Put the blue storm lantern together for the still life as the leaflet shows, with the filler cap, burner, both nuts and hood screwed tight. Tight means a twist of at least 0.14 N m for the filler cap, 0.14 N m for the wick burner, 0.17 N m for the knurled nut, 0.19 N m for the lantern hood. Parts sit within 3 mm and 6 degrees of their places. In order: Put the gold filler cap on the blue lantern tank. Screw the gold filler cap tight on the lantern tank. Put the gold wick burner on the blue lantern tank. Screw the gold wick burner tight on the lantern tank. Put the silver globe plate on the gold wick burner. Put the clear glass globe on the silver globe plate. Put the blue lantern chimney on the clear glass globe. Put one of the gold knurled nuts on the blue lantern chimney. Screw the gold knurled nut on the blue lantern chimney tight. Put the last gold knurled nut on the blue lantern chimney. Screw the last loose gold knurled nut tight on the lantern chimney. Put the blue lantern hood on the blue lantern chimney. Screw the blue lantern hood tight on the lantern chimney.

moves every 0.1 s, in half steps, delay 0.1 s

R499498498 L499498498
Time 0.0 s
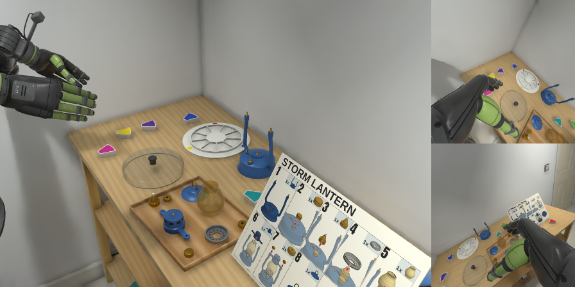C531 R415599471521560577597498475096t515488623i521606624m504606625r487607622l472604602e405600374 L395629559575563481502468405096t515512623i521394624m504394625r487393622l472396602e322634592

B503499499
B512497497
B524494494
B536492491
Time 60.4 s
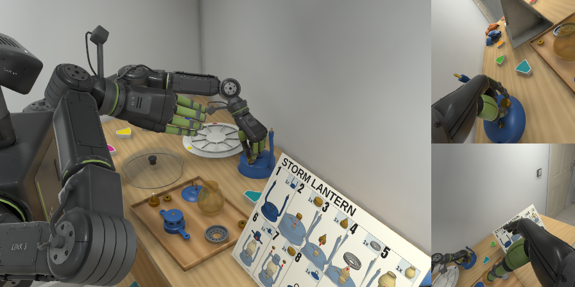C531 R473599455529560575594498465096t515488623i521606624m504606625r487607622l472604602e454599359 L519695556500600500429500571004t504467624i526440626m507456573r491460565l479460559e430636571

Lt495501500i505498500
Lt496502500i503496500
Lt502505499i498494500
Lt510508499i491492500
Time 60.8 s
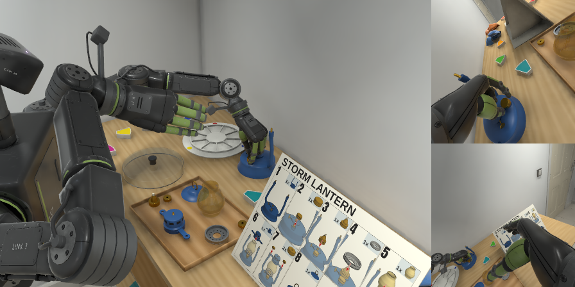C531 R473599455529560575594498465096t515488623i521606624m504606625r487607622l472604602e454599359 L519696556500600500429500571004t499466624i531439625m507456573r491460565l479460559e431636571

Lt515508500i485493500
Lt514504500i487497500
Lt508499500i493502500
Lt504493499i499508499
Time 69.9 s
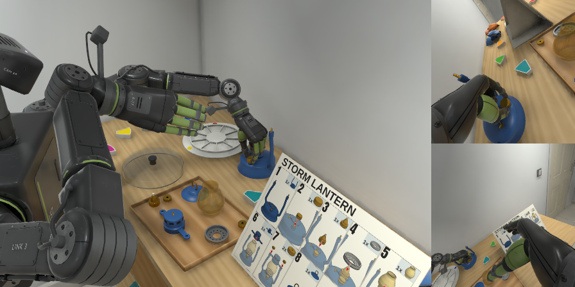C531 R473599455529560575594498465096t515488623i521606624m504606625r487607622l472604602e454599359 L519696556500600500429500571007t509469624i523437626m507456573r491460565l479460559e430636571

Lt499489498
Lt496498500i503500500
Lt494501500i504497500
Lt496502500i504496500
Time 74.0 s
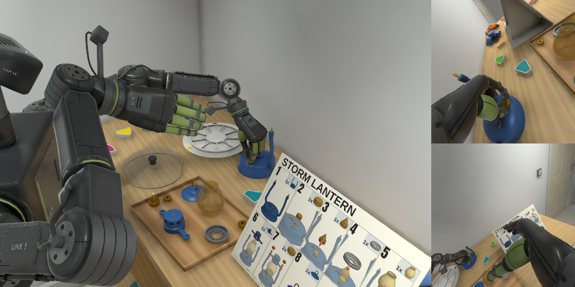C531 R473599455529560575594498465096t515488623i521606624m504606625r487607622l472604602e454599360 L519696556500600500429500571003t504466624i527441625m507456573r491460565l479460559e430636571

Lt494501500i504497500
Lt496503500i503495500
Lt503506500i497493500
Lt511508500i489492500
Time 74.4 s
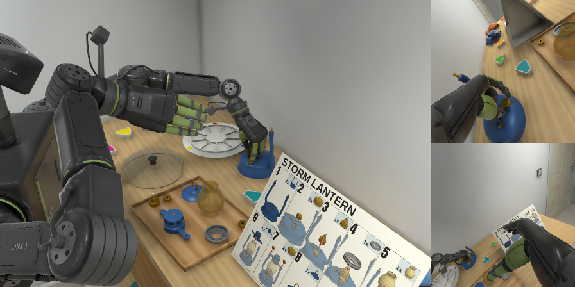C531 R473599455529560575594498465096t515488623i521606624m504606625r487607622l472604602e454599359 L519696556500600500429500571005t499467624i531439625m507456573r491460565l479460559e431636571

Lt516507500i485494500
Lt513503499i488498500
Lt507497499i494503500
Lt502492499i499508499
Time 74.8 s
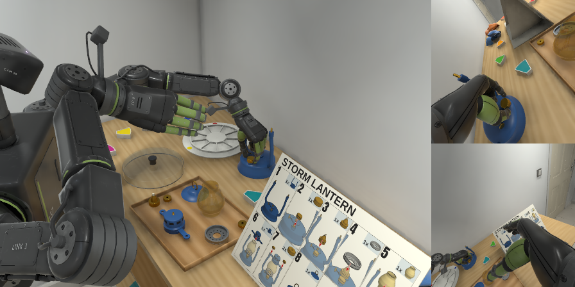C531 R473599455529560575594498465096t515488623i521606624m504606625r487607622l472604602e454599359 L519696556500600500429500571016t514474624i516431625m507456573r491460565l479460559e431636571

Lt501490499i501511499
L498498499t499492499
Lt498493498i502509498
Lt496493498i503509497
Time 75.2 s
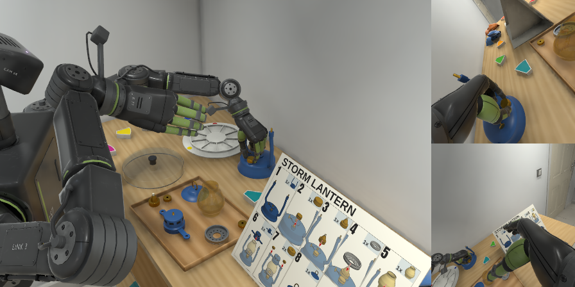C531 R473599455529560575594498465096t515488623i521606624m504606625r487607622l472604602e454599359 L519696555500600500429500571010t516470624i515435626m507456573r491460565l479460559e431636571

Lt495492498i504509497
Lt494491498i505509497
Lt494490499i506510498
Lt495488499i505511498
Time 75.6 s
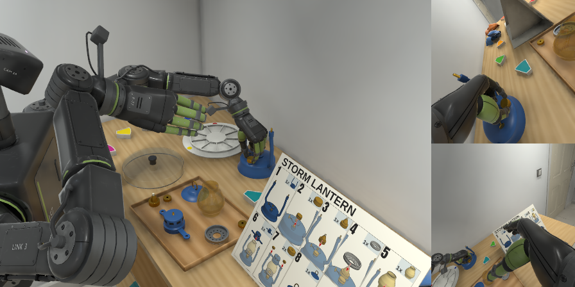C531 R473599455529560575594498465096t515488623i521606624m504606625r487607622l472604602e454599360 L519696556500600500429500571008t509469624i522436625m507456573r491460565l479460559e431636571

Lt496488498i503511498
Li501510498
Lt496498500i503501500
Lt495501500i504498500
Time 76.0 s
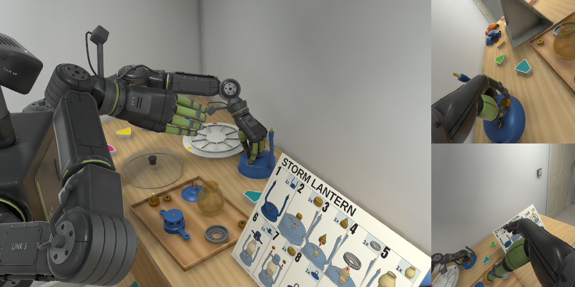C531 R473599455529560575594498465096t515488623i521606624m504606625r487607622l472604602e454599359 L519696556500600500429500571002t502465624i528441626m507456573r491460565l479460559e431636571

Lt496502500i504497500
Lt500505500i499495500
Lt508508500i492492500
Lt515508500i486492500
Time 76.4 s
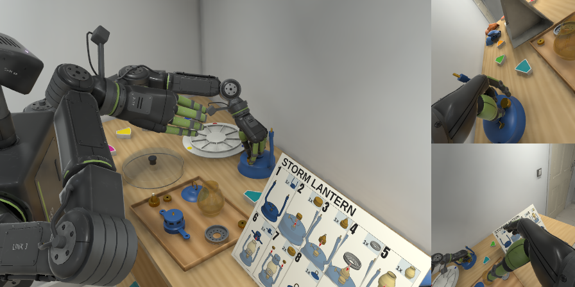C531 R473599455529560575594498465096t515488623i521606624m504606625r487607622l472604602e454599359 L519696556500600500429500571008t500469624i530437626m507456573r491460565l479460559e431636571

Lt515505500i486495500
Lt510499499i492501499
Lt504494499i498507499
Lt501490498i501511499
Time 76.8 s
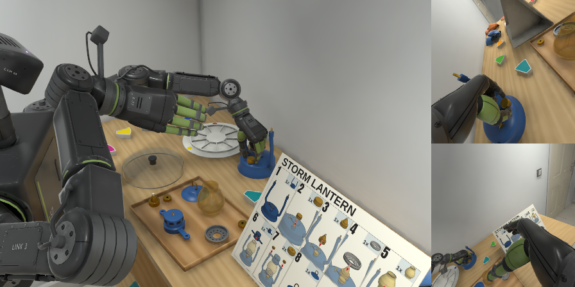C531 R473599455529560575594498465096t515488623i521606624m504606625r487607622l472604602e454599359 L519696556500600500429500571013t517472623i515433625m507456573r491460565l479460559e431636571

Lt498491499i501510499
hold
Lt497493499i502509498
Lt496492498i504509498
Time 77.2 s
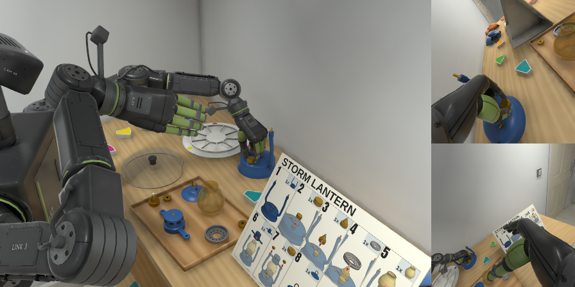C531 R473599455529560575594498465096t515488623i521606624m504606625r487607622l472604602e454599359 L519696555500600500429500571010t516470624i515435626m507456573r491460565l479460559e431636571

Lt494491498i505509498
Lt494490498i505510497
Lt495489498i505511497
Lt496488498i504511497
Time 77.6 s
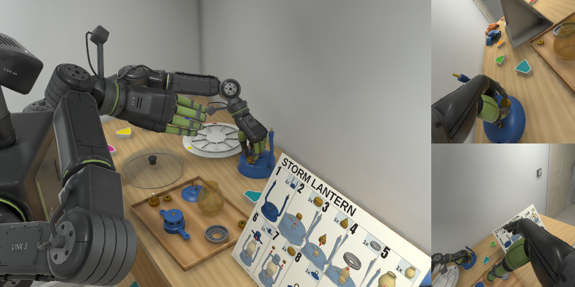C531 R473599455529560575594498465096t515488623i521606624m504606625r487607622l472604602e454599360 L519696556500600500429500571008t509469624i522436626m507456573r491460565l479460559e431636571

Li502511498
Lt496497500i503503500
Lt495499500i503499500
Lt494501500i504497500
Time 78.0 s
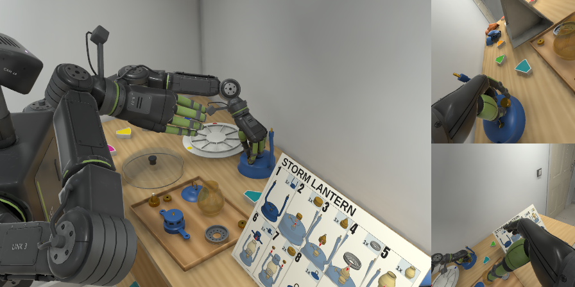C531 R473599455529560575594498465096t515488623i521606624m504606625r487607622l472604602e454599359 L519696556500600500429500571003t502466624i528441626m507456573r491460565l479460559e431636571

Lt498503500i501496500
Lt506507500i496493500
Lt513508500i488493500
Lt516506500i485494500
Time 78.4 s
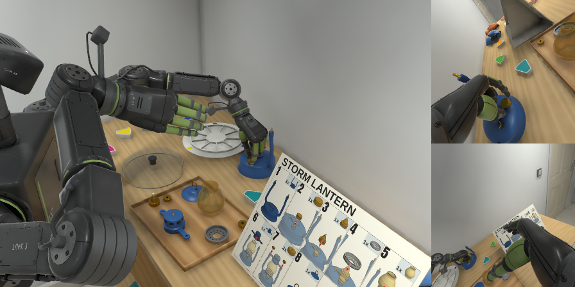C531 R473599455529560575594498465096t515488623i521606624m504606625r487607622l472604602e454599359 L519696556500600500429500571010t502470624i528434625m507456573r491460565l479460559e431636571

Lt512502499i489499500
Lt506496499i495504500
Lt502491499i500509499
Lt501490498i502511498
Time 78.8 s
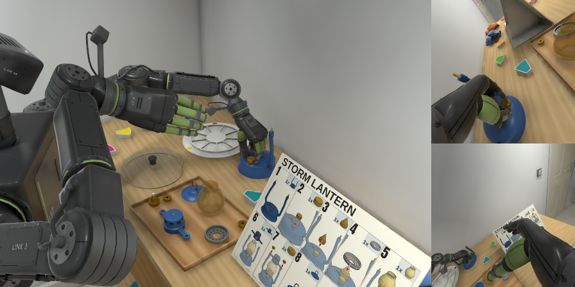C531 R473599455529560575594498465096t515488623i521606624m504606625r487607622l472604602e454599359 L519696556500600500429500571011t517470623i515433626m507456573r491460565l479460559e431636571

Lt498493499
Lt497493498
Lt496493498i503509498
Lt495492498i504509498
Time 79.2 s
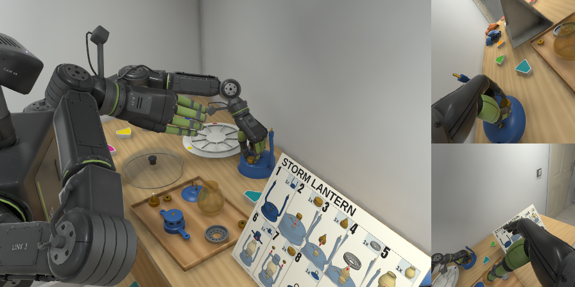C531 R473599455529560575594498465096t515488623i521606624m504606625r487607622l472604602e454599359 L519696556500600500429500571010t515469624i516434626m507456573r491460565l479460559e431636571

Lt494491498i505510497
Lt494490499i505511498
Lt495489499i504511498
Lt497488499i503511498
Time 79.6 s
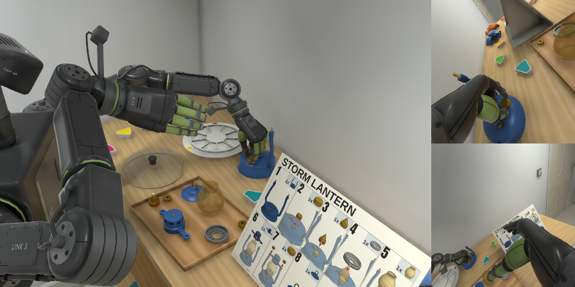C531 R473599455529560575594498465096t515488623i521606624m504606625r487607622l472604602e454599359 L519696556500600500429500571007t507468624i523437626m507456573r491460565l479460559e431636571

Lt499488498i501510497
Lt496498499i504501499
Lt495501500i505498500
Lt496502500i503496500
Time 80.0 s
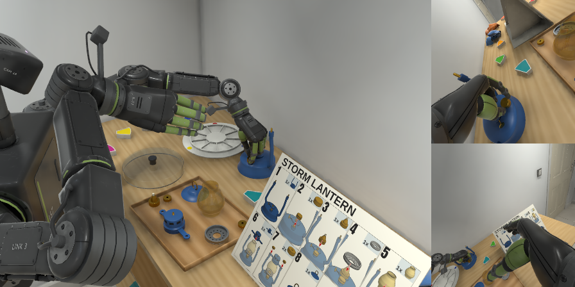C531 R473599455529560575594498465096t515488623i521606624m504606625r487607622l472604602e454599359 L519696556500600500429500571002t501465624i529440625m507456573r491460565l479460559e431636571

Lt502505500i498494500
Lt510508499i490492500
Lt516508499i486493500
Lt514504499i487497500
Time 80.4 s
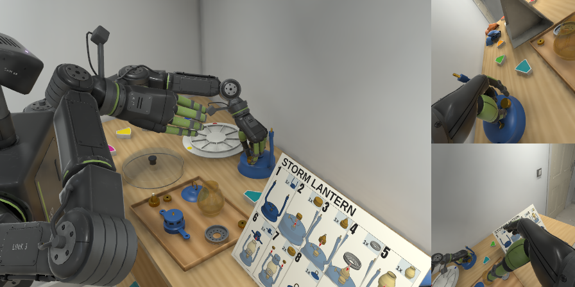C531 R473599455529560575594498465096t515488623i521606624m504606625r487607622l472604602e454599359 L519696556500600500429500571012t505471624i524433625m507456573r491460565l479460559e431636571

Lt508499500i493502500
Lt503493499i498508499
Lt501490499i501511499
Lt499491499
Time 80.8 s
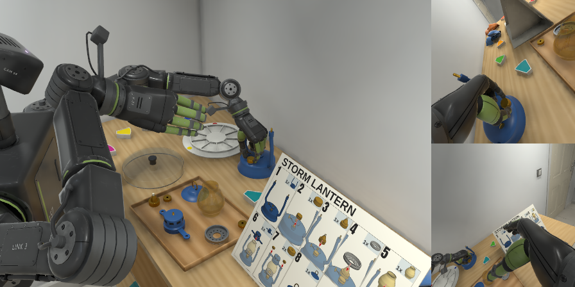C531 R473599455529560575594498465096t515488623i521606624m504606625r487607622l472604602e454599359 L519696556500600500429500571011t516470623i515434625m507456573r491460565l479460559e431636571

Lt498493499i502509498
Lt497493498
Lt496492498i504509497
Lt494491498i505509497
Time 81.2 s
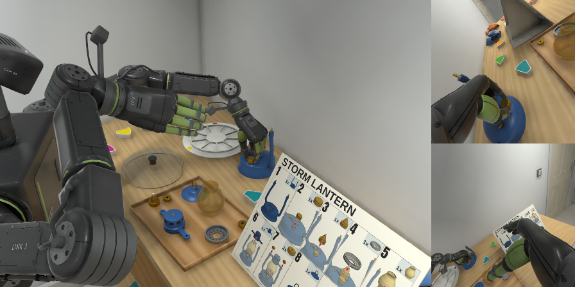C531 R473599455529560575594498465096t515488623i521606624m504606625r487607622l472604602e454599359 L519696556500600500429500571009t515469624i516435626m507456573r491460565l479460559e431636571

Lt494490499i506510498
Lt495489498i505511498
Lt496488498i503511498
Li502511498
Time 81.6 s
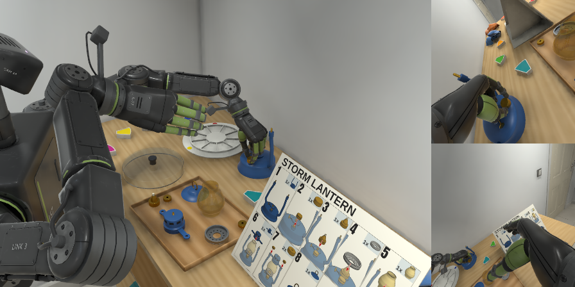C531 R473599455529560575594498465096t515488623i521606624m504606625r487607622l472604602e454599360 L519696556500600500429500571006t506467624i525438626m507456573r491460565l479460559e431636571

L500498497t496497500i503502500
Lt495500500i504499500
Lt495501500i504497500
Lt499504500i500495500
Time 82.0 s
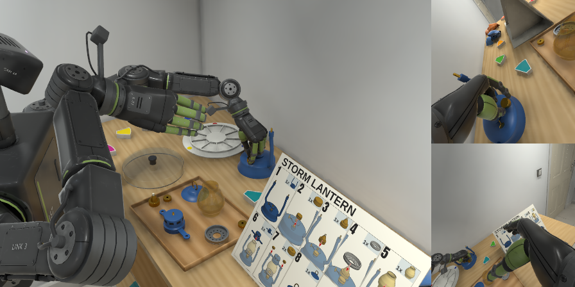C531 R473599455529560575594498465096t515488623i521606624m504606625r487607622l472604602e454599359 L519696556500600500429500571003t500466624i530440626m507456573r491460565l479460559e431636571

Lt507507500i494493500
Lt514508500i487492500
Lt516506500i486495500
Lt511501499i491500499
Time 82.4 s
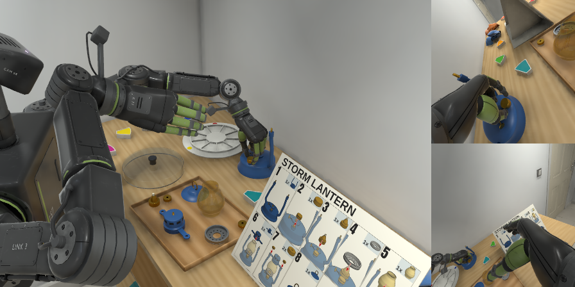C531 R473599455529560575594498465096t515488623i521606624m504606625r487607622l472604602e454599359 L519696556500600500429500571015t509473624i521431626m507456573r491460565l479460559e431636571

Lt505495499i496506499
Lt501490499i500510499
Lt500490499i501510499
Lt498493498
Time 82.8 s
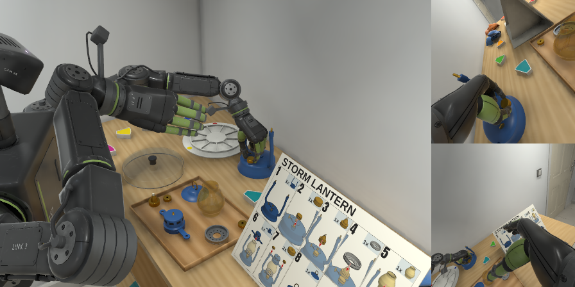C531 R473599455529560575594498465096t515488623i521606624m504606625r487607622l472604602e454599359 L519696556500600500429500571010t517470624i515434626m507456573r491460565l479460559e431636571

Lt497493498i502508498
Lt496492498i504509498
Lt495492498i505509497
Lt494490498i505510497
Lt494489498i504510497
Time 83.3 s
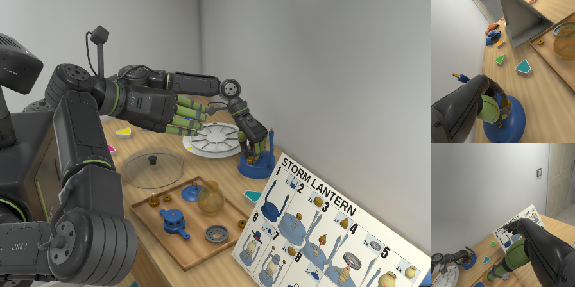C531 R473599455529560575594498465096t515488623i521606624m504606625r487607622l472604602e454599359 L519696556500600500429500571009t513470624i519435626m507456573r491460565l479460559e431636571

Lt496488499i504511498
Lt497488498
Lt499489498i501510498
Lt494498499i504500500
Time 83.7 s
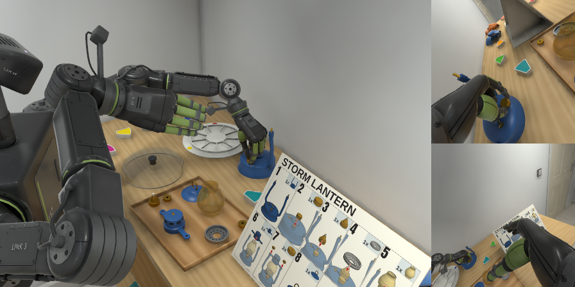C531 R473599455529560575594498465096t515488623i521606624m504606625r487607622l472604602e454599360 L519696556500600500429500571004t506467625i526440625m507456573r491460565l479460559e430636571

Lt493500499i505498500
Lt496502499i503496500
Lt503506500i497493500
Lt511508500i489492500
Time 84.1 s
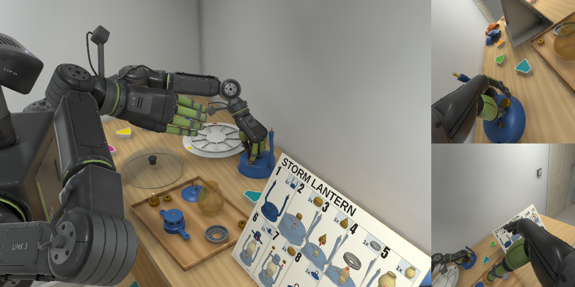C531 R473599455529560575594498465096t515488623i521606624m504606625r487607622l472604602e454599359 L519696556500600500429500571004t499466623i531439625m507456573r491460565l479460559e431636571

Lt515507500i484493500
Lt513503500i488498500
Lt507497500i494503500
Lt503492499i500509499
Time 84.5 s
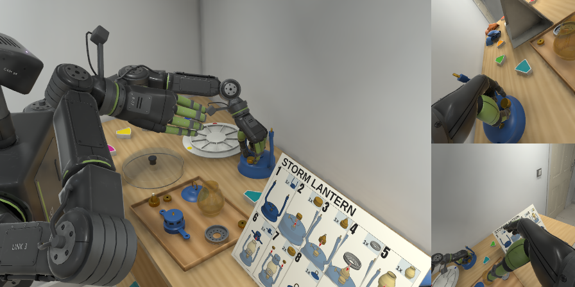C531 R473599455529560575594498465096t515488623i521606624m504606625r487607622l472604602e454599359 L519696556500600500429500571016t514474624i516430625m507456573r491460565l479460559e431636571

Lt501490498i501511498
Lt498492498
Li501509498
Lt497493498i503509498
Lt496492499i505509498
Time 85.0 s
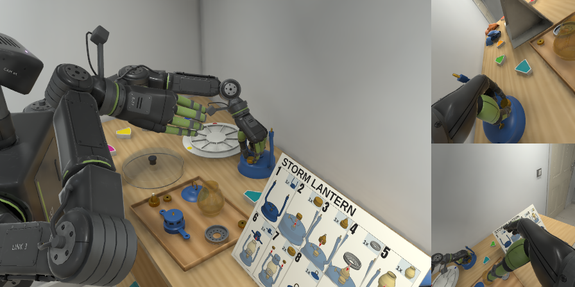C531 R473599455529560575594498465096t515488623i521606624m504606625r487607622l472604602e454599359 L519696555500600500429500571010t515470623i516435626m507456573r491460565l479460559e431636571

Lt495491499i506510498
L498498499t493490499i505510498
Lt493489498i504511498
Lt494488498i503510498
